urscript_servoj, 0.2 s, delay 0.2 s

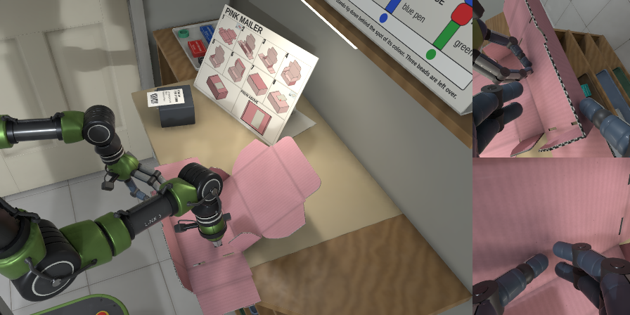R joints -21 7 77 -13 -82 -59, 509 -24 24, 19 47 -86, 4 87 49, 5, tips 0 -11 145, 12 10 147, -12 10 147. L joints -10 -22 108 7 -76 -37, 397 85 72, 55 -57 -62, -43 45 -79, 56, tips 0 37 145, 12 -36 147, -12 -36 147. Torso joints 707. Base. Camera 293 -685 961, 27 66 -70, 93 -38 1
servoj([-0.3743, 0.1187, 1.3520, -0.2337, -1.4364, -1.0214]) # right
rq_move(245) # right
set_thumb([0.000, -0.011, 0.145]) # right
set_index([0.012, 0.010, 0.147]) # right
set_middle([-0.012, 0.010, 0.147]) # right
servoj([-0.1822, -0.3919, 1.8893, 0.1204, -1.3287, -0.6416]) # left
rq_move(141) # left
set_thumb([0.000, 0.037, 0.145]) # left
set_index([0.012, -0.036, 0.147]) # left
set_middle([-0.012, -0.036, 0.147]) # left
set_torso([0.707])
set_base([0.000, 0.000, 0.0000])

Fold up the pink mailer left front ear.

servoj([-0.3741, 0.1212, 1.3160, -0.2351, -1.4154, -1.0167]) # right
rq_move(183) # right
set_thumb([0.000, -0.042, 0.151]) # right
set_index([0.012, 0.011, 0.147]) # right
set_middle([-0.012, 0.011, 0.147]) # right
servoj([0.1889, -0.3389, 1.8489, 0.1841, -1.4497, -1.2636]) # left
rq_move(142) # left
set_torso([0.706])
set_base([0.000, 0.000, 0.0001])
